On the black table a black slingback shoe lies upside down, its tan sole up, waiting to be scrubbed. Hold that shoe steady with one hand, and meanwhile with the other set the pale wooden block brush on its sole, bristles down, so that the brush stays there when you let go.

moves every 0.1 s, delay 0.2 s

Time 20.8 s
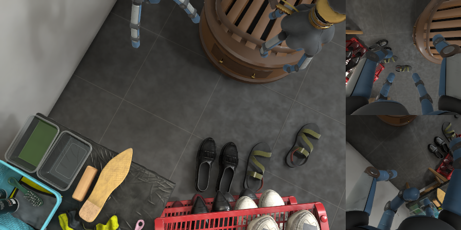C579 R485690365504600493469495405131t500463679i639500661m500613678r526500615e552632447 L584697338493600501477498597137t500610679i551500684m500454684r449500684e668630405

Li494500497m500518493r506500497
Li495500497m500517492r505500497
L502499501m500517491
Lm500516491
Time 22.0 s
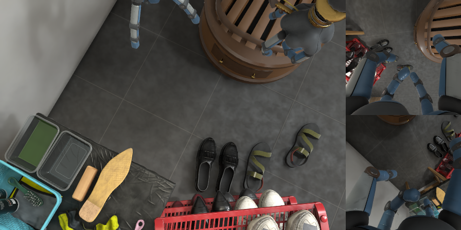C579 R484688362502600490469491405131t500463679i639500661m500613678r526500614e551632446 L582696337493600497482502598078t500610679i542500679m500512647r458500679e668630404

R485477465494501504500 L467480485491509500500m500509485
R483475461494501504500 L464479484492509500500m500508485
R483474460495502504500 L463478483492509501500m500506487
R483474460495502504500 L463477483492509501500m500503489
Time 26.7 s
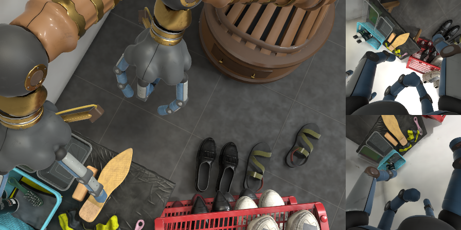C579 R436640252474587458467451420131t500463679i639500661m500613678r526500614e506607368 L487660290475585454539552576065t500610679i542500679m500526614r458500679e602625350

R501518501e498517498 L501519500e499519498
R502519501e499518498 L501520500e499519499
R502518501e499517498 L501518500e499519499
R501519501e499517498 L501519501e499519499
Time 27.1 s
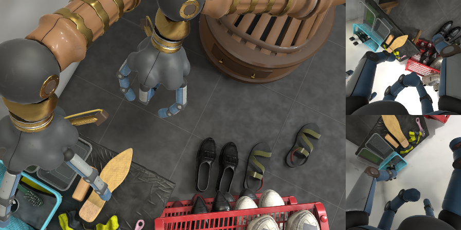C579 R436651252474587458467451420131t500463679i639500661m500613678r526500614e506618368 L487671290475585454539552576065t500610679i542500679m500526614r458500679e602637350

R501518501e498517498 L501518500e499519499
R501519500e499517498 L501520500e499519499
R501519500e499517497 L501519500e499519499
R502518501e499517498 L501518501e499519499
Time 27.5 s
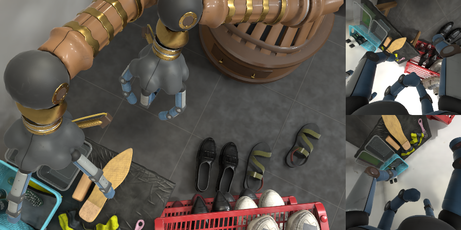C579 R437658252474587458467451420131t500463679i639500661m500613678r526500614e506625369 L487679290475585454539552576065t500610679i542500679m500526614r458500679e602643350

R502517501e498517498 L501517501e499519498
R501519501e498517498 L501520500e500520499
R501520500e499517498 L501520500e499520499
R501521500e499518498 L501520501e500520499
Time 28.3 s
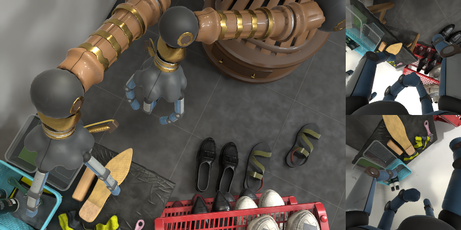C579 R436677252474587458467451420131t500463679i639500661m500613678r526500614e506643368 L487697290475585454539552576065t500610679i542500679m500526614r458500679e602662350

R502518500e499517498 L501519500e499519499
R502519500e499517498 L501519500e500519499
R501518501e498517498 L501518501e499519499
R501519501e498517498 L501519501e499519499
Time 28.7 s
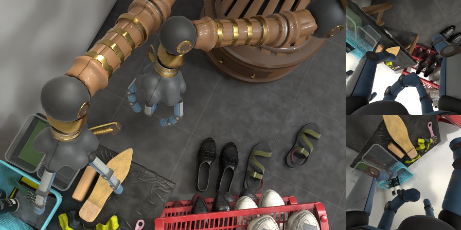C579 R437687252474587458467451420131t500463679i639500661m500613678r526500614e506655368 L487708290475585454539552576065t500610679i542500679m500526614r458500679e602673350

R501519501e499517498 L501519500e499519499
R501519500e499517498 L501519500e499519499
R501518500e499517498 L501518500e499519499
R501518501e499517498 L501519500e499519499
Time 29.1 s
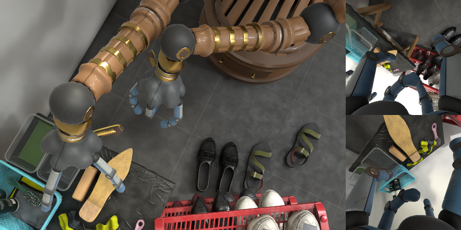C579 R437696252474587458467451420131t500463679i639500661m500613678r526500614e506664368 L487717290475585454539552576065t500610679i542500679m500526614r458500679e602682350

R501518501e499517498 L501518500e499519499
R501518501e499517498 L501518501e499519499
R501518500e499517498 L501518501e499519499
R501518500e498517499 L501519500e499519499
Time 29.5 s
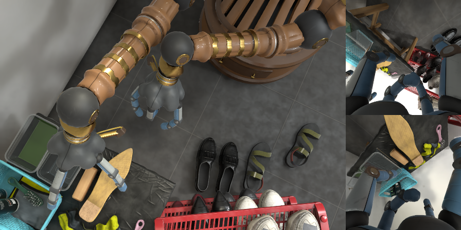C579 R437704252474587458467451420131t500463679i639500661m500613678r526500614e506670368 L487724290475585454539552576065t500610679i542500679m500526614r458500679e602689350

R501518501e498517499 L501519500e499519499
R501518501e499517498 L500518500e499519499
R501516500e499517498 L500516500e499519499
R501513500e499516497 L501513500e499519498
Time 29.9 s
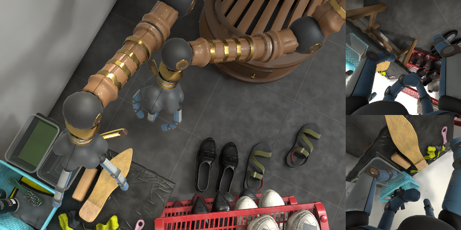C579 R437714252474587458467451420131t500463679i639500661m500613678r526500614e506681368 L487734290475585454539552576065t500610679i542500679m500526614r458500679e602700350

R501510501e499512498 L501510501e499515499
R501507501e499507499 L501507501e499509499
R501504501e499502499 L501504500e500504499
L501502500
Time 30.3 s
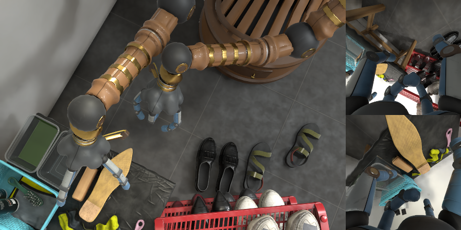C579 R437719252474587458467451420131t500463679i639500661m500613678r526500614e506687368 L487739290475585454539552576065t500610679i542500679m500526614r458500679e602706350

hold
hold
R500499499 L500500499499500501500
R499500495 L497501495494500504500
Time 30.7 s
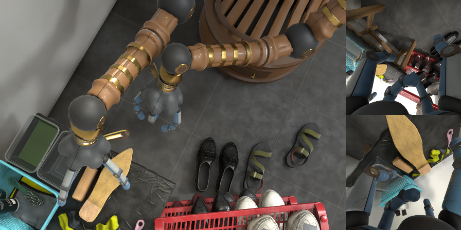C579 R437720252474587458467451420131t500463679i639500661m500613678r526500614e506688368 L487740290475585454539552576065t500610679i542500679m500526614r458500679e602707350

R497502490e492489494 L493502491490501506500
R495505485 L488503487487502507500
R493507482500500501500 L483504482486502508500
R494511479 L480504478485502508500
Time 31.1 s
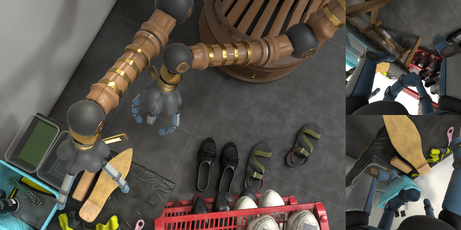C579 R435721248474587458467451419131t500463679i639500661m500613678r526500614e503684366 L484740286469577444536564568065t500610679i542500679m500526614r458500679e604709351

R493514479 L479504476485502509500
R494516483499500501500 L481504478485502509500
R496516488499500502500 L484504481485502509500
R498514493 L487503485486502509500
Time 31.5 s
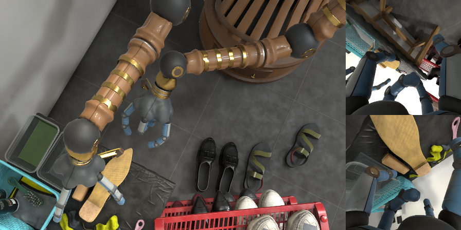C579 R431728238474587458467451419131t500463679i639500661m500613678r526500614e501673359 L474742275460559430528581551064t500610679i542500679m500526614r458500679e603708351

R499509497 L491502490487502507500
R501504500 L496500496492502504500
hold
L501499500
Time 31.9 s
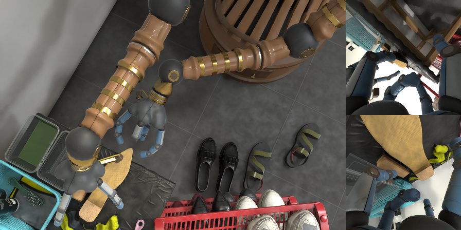C579 R430733236473586458467450419131t500463679i639500661m500613678r526500614e501671358 L469743270453542422522591536064t500610679i542500679m500526614r458500679e603708351

R501499501
R501500500
R501504500
R501508500500499501500
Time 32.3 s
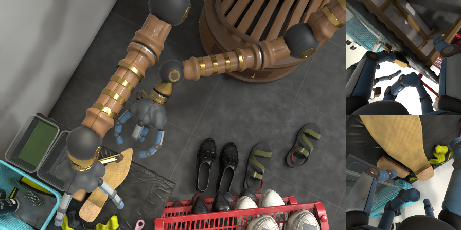C579 R430733236473586458468450420131t500463679i639500661m500613678r526500614e501671358 L469743270453541422521591535064t500610679i542500679m500526614r458500679e603709351

R502508501
R502504502501500500500
R504504507505501498500t500498502
R507503513509501496500t500494503
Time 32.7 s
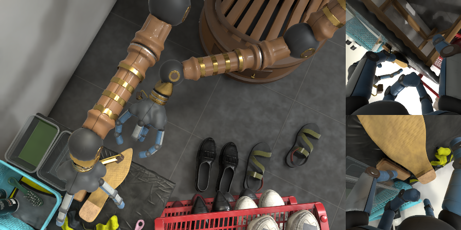C579 R430736236472587458468451419128t500466678i639500661m500613678r526500614e501670357 L469743270453541422521591535064t500610679i542500679m500526614r458500679e603709351

R510503519511501495500t500489505
R511504523511501494500t500485505
R511505521510501495500t500482505
R509504517508501496500t500480504
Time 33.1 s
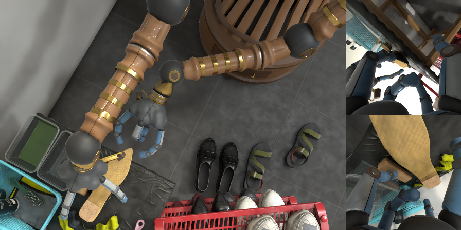C579 R434737243478593471464465413128t500466679i639500661m500613678r526500614e500664355 L469743270453541422521591535064t500610679i542500679m500526614r458500679e603709351

R506499511506501497500t500481503
R505495509504500498500
R509498518507500497500t500494501 L501499500
R514503530511501494500t500511498
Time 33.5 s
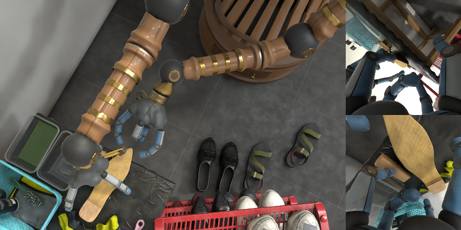C579 R436736248482596480462474411144t500449681i639500661m500613678r526500614e499661354 L469743269453541422521591535064t500610679i542500679m500526614r458500679e603709351

R517504535512502493500t500521496
R516504534512501493500
R510502522508501495500
R504499509504501498500
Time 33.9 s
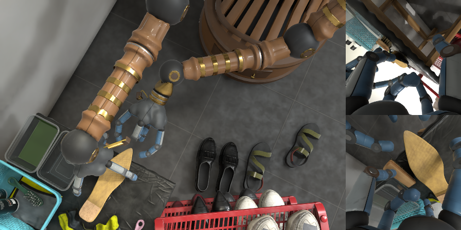C579 R442739262491599496460493409127t500467678i639500661m500613678r526500614e500667356 L469743270453541422521591535064t500610679i542500679m500526614r458500679e604709351

hold
hold
hold
hold
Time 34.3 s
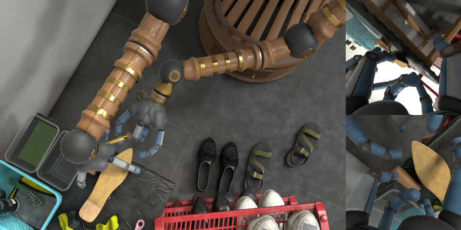C579 R443739264492600500459497409124t500469677i639500661m500613678r526500614e499665356 L469743269453541422521591535064t500610679i542500679m500526614r458500679e604709351

R502498502
hold
hold
hold
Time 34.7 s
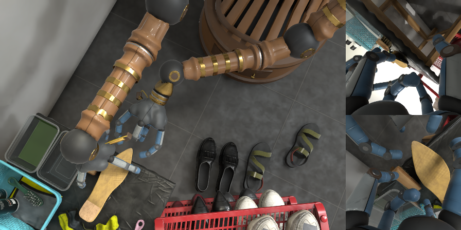C579 R443739264492600500459497409124t500469677i639500661m500613678r526500614e499665356 L469743269453541422521591535064t500610679i542500679m500526614r458500679e604709351

R504499507 L502499503
R506501513 L504499505
R506505514 L504499505
R505507511 L503498504
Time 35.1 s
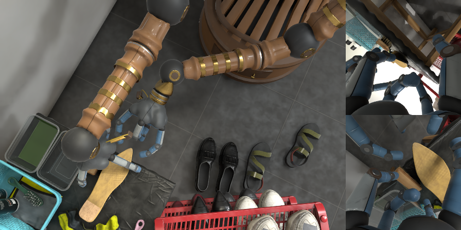C579 R444739267492600500459497409124t500469677i639500661m500613678r526500614e500672358 L470743271453542422522591536064t500610679i542500679m500526614r458500679e604710351

R504509507
R503509503
R502507501 L501499500
R501505501
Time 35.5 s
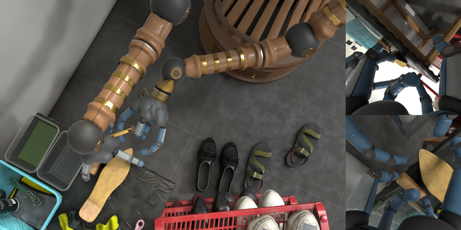C579 R445743270492600500459497409124t500469677i639500661m500613678r526500614e502677361 L471743272453541422521591535064t500610679i542500679m500526614r458500679e605710352

hold
hold
R501499501499500501500
hold
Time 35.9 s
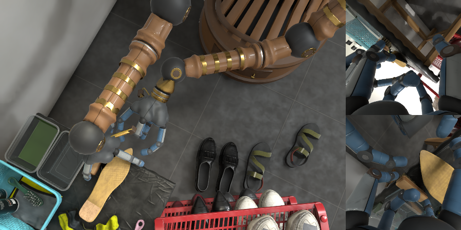C579 R445745270492600500459497409124t500469677i639500661m500613678r526500614e502677361 L471743272453541422521591535064t500610679i542500679m500526614r458500679e605710352

hold
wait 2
R501498500
L500498501
R501498500
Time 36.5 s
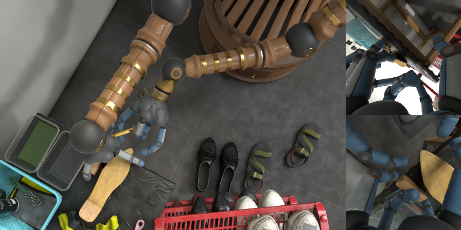C579 R445745270492600499459496409124t500469677i639500661m500613678r526500614e502678362 L471743272453541422521591535064t500610679i542500679m500526614r458500679e605710352

hold
hold
hold
Rt500507502m500498500
hold
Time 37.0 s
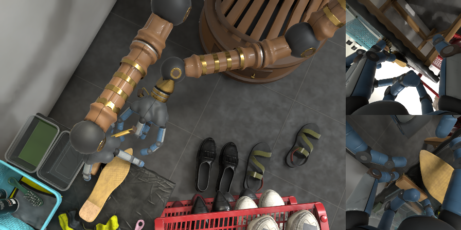C579 R445745270492600499459496409124t500469677i639500661m500613678r526500614e502678362 L470743272453541422521591535064t500610679i542500679m500526614r458500679e605710352

Rt500507501m500498500
Rm500497500
Rm500497500
Rm500496500
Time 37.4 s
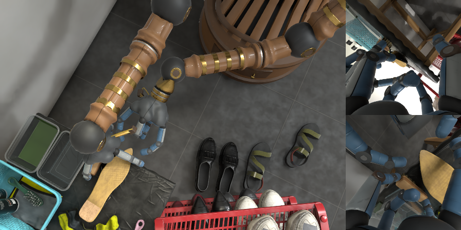C579 R445745270492600499459496409114t500477679i639500661m500610678r526500614e502678362 L470743272453541422521591535064t500610679i542500679m500526614r458500679e605710352

Rt500502499m500494502
Rt500503498m500492502
Rm500489503
Rt500504497
Rt500506498
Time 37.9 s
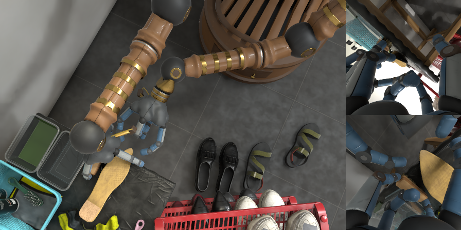C579 R445745270492600499459496409112t500477679i639500661m500608678r526500614e502678362 L470743272453541422521591535064t500610679i542500679m500526614r458500679e605710352

hold
R501497500
R500491498
R499483495 L501499500
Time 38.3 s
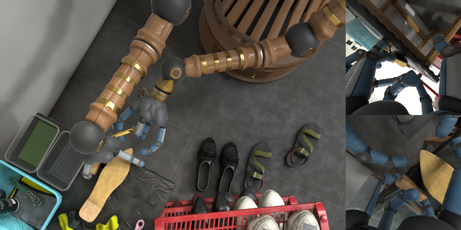C579 R445745270492600499459496409111t500477679i639500661m500607678r526500614e502677361 L470743272453541422521591535064t500610679i542500679m500526614r458500679e605710352

R500475492499502500500 L500499499
R503471490499504501500 L499500497499500501500
R506470486498504502500 L497501493
R510472482497504502500 L495502491
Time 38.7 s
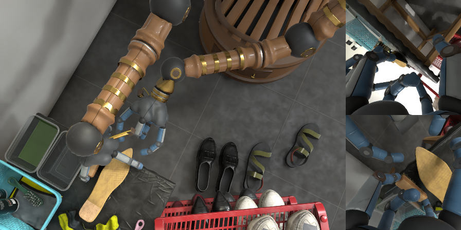C579 R445737267492600499457495410111t500477680i639500661m500607678r526500614e501673358 L470743271453541422521591535064t500610679i542500679m500526614r458500679e604710352

R515477479497505501500 L495502490
R520484478498505501500 L495503490
R521495479498504501500 L495502491
R520505482498502501500 L496501493
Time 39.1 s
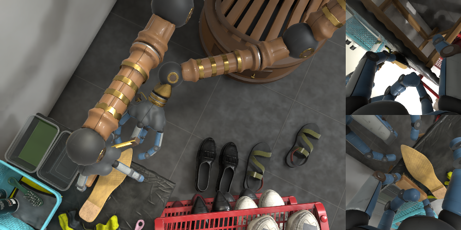C579 R450726258489599496451491414111t500477680i639500661m500607678r526500614e504667353 L468744267453540422521592535064t500610679i542500679m500526614r458500679e601706350

R515510489498501501500 L498501495
R510510495 L498499497
R504507499
hold
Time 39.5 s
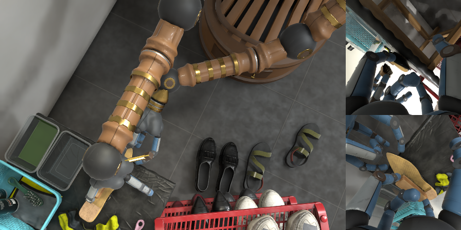C579 R457729251488599494448489415110t500477680i639500661m500607678r526500614e508665351 L466745264453540422521592535064t500610679i542500679m500526614r458500679e599704348

hold
hold
Li495500501r505500501
L501499500
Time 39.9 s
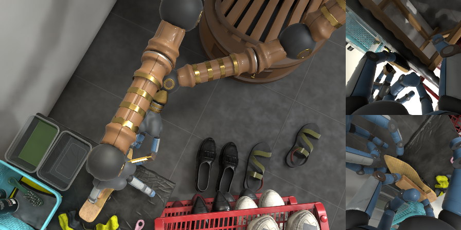C579 R457730251488599494448488415110t500477680i639500661m500607678r526500614e508665351 L466745264453540422521591535064t500610679i542500679m500526614r458500679e599704348

Li495500501r505500501
Li495500501r505500501
Li495500501r505500501
Li495500501r505500501
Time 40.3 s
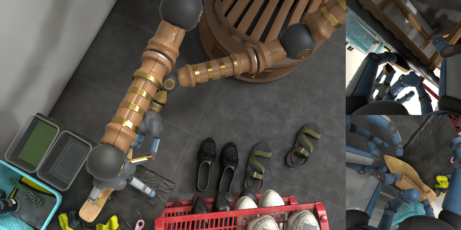C579 R457730251488599494448488415110t500477680i639500661m500607678r526500614e508666351 L466746264453540422521591535064t500610679i537500680m500526614r463500680e599704348

Li494500500r506500500
Li493500499r507500499
Li492500498r508500498
Li492500498r508500498
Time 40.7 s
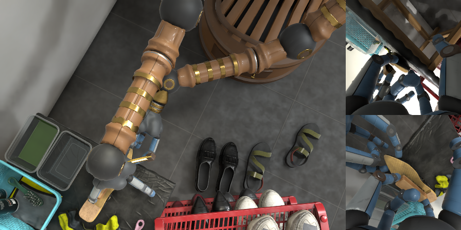C579 R457730251488599494448488415110t500477680i639500661m500607678r526500614e508666351 L466746264453540422521591535064t500610679i531500681m500526614r469500681e599704348

Li491500497r509500497
Li490500497r510500497
R502499501 Li489500495r511500495
R502503501 Li488500495r512500495
R502506500
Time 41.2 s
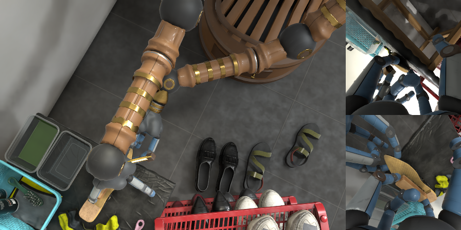C579 R458730251488599494448488415110t500477680i639500661m500607678r526500614e508666351 L466745264453540422521591535064t500610679i528500681m500526614r471500681e599704348

R501506500
R501503500
hold
R502499501
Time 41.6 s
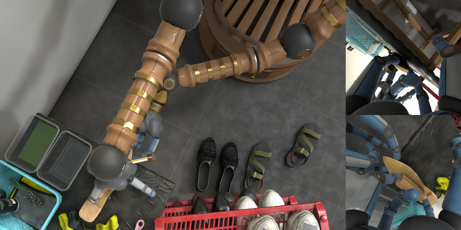C579 R458734250488599494448488415110t500477680i639500661m500607678r526500614e508665351 L466746264453540422521591535064t500610679i528500681m500526614r472500681e599704348

hold
hold
hold
hold
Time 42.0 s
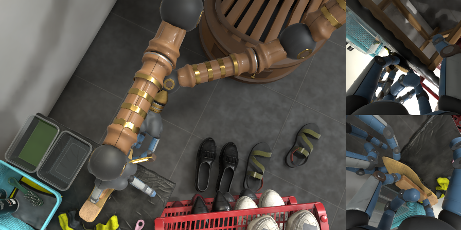C579 R458734250488599494448488415110t500477680i639500661m500607678r526500614e508666351 L466746264453540422521591535064t500610679i528500681m500526614r472500681e599704348

hold
hold
R501500502
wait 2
R501499501
Rt500493498m500506498
Rt500493499m500508498
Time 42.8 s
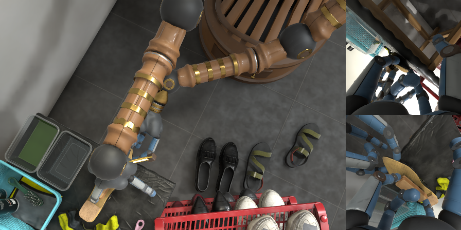C579 R458734250488599493448488415110t500477679i639500661m500607677r526500614e508666351 L466746264453540422521591535064t500610679i528500681m500526614r472500681e599704348

Rt500493498m500508497
Rt500490500m500504499
Rt500494501m500500501
Rm500498502
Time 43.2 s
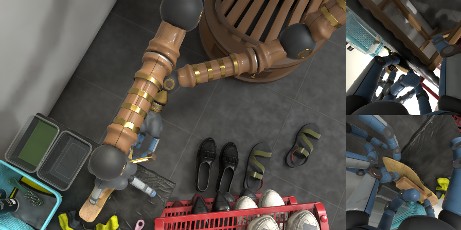C579 R458734250488599494448488415128t500468677i639500661m500615675r526500614e508666351 L466745264453540422521591535064t500610679i528500681m500526614r472500681e599704348

hold
Rt500501500m500498501
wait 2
R501487502
R499475503
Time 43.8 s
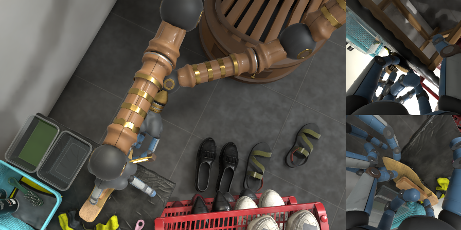C579 R458734250488599494448488415129t500465679i639500661m500613677r526500614e508666351 L466746264453540422521591535064t500610679i528500681m500526614r472500681e599704348

R495464505497500502500
R490457510494500504500
R484457518492500505500
R478460524491499505500
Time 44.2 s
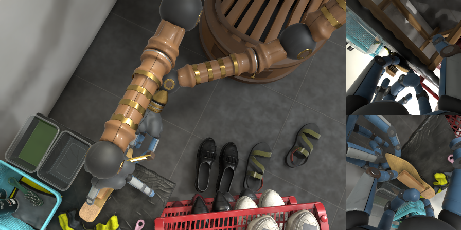C579 R456722252486598490448484416128t500465679i639500661m500613677r526500614e508671354 L466746264453540422521591535064t500610679i528500681m500526614r472500681e599704348

R474466530490499505500
R473472535490500505500
R475480538491500505500
R478485537492499505500
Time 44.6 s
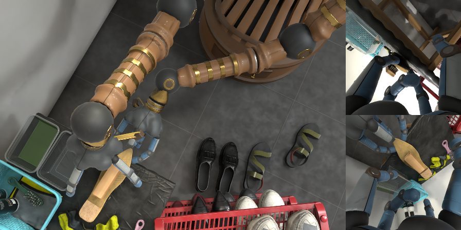C579 R445705263479594475451467419128t500465679i639500661m500613677r526500614e504685365 L466745264453540422521591535064t500610679i528500681m500526614r472500681e599704348

R484490531493499504500
R489494523495500503500
R495497513
hold
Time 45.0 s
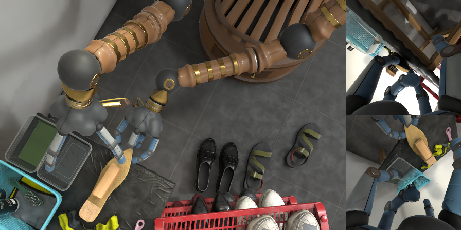C579 R437699276474589464454455423128t500465679i639500661m500613677r526500614e503693374 L466745264453540422521591535064t500610679i528500681m500526614r472500681e599704348

hold
hold
hold
hold
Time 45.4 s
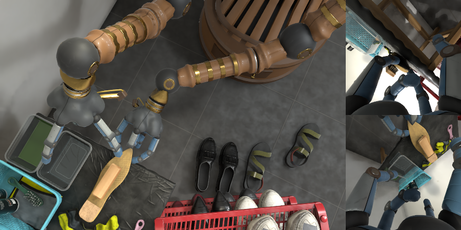C579 R436699279473588462455453424128t500465679i639500661m500613677r526500614e503695376 L466746264453540422521591535064t500610679i528500681m500526614r472500681e599704348

R500498499
hold
hold
hold
Li505500500r495500500
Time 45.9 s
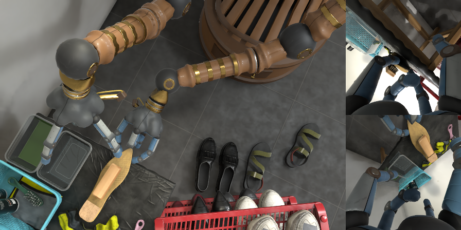C579 R435699278473589462455454424128t500465679i639500661m500613677r526500614e503695376 L466746264453540422521591535064t500610679i528500681m500526614r472500681e599704348

hold
Li505500500r495500500
Li505500499r495500499
Li505500499r495500499
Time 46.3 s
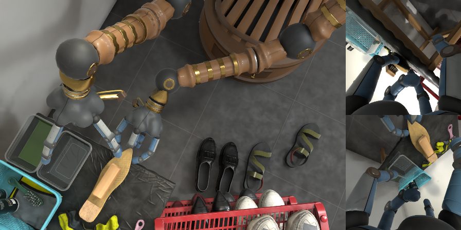C579 R435699278473588462455454424128t500465679i639500661m500613677r526500614e503695376 L466746264453540422521591535064t500610679i531500681m500526614r469500681e599704348

Li505500499r495500499
Li505500499r495500499
Li505500499r495500499
Li505500499r495500499
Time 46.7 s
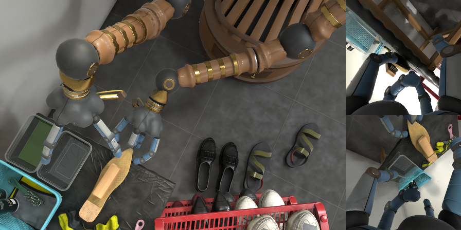C579 R435699278473588462455454424128t500465679i639500661m500613677r526500614e503695376 L466745264453540422521591535064t500610679i536500680m500526614r463500680e599704348

Li506500499r494500499
Li507500500r493500500
Li508500500r492500500
L502498502i508500501r493500501
